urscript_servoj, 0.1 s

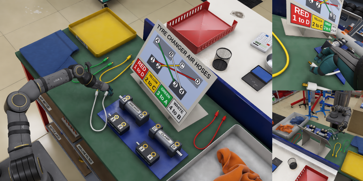R joints 106 -72 111 75 26 51 91, 574 217 28, 28 9 -96, 46 -89 5, 24, tips 13 21 105, 18 57 105, 3 58 106. Torso joints 529. Base. Camera 36 -594 1315, 41 45 -80, 77 -63 4
servoj([1.8584, -1.2489, 1.9342, 1.3156, 0.4586, 0.8923, 1.5923])
rq_move(180)
set_thumb([0.013, 0.021, 0.105])
set_index([0.018, 0.057, 0.105])
set_middle([0.003, 0.058, 0.106])
set_torso([0.529])
set_base([0.000, 0.000, 0.0000])

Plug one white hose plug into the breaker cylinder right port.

servoj([1.8107, -1.2225, 1.9390, 1.4307, 0.4926, 0.7632, 1.5918])
set_index([0.018, 0.057, 0.106])
